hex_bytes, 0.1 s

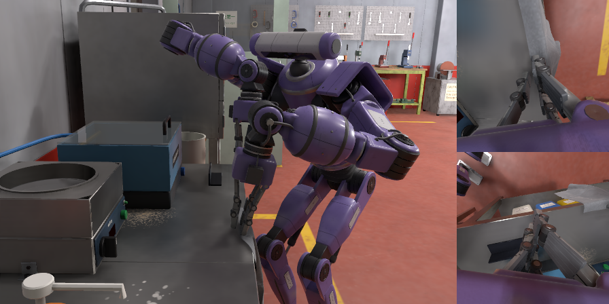R 58 329 1201, -6 98 -17, -33 -18 -93, 0. L 31 402 912, -21 98 0, 98 21 0, 11. Camera 425, 0 25 97, 100 -1 0

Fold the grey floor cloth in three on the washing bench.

800800800800800800FFF800800800800800800E9D
